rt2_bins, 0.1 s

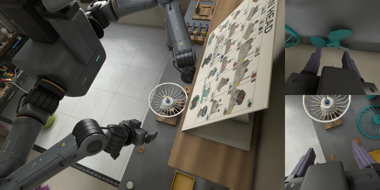R 412 -186 216, 9 49 -87, 99 -17 0, 94. L 660 89 60, 69 -13 -71, 19 98 0, 54. Base. Camera 631 -364 907, -34 40 -85, 91 35 -20

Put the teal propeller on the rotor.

0 128 128 128 128 128 128 0 128 128 128 128 128 128 110 128 128 128
